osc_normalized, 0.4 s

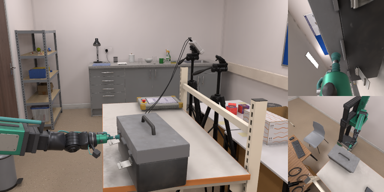R 252 -653 153, 12 -99 0, 0 0 -100, 40. Camera -776 -599 594, 96 -15 -25, -16 -99 0

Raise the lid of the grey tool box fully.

[0.023, -0.132, 0.001, 0.000, 0.000, 0.000, 1.00]
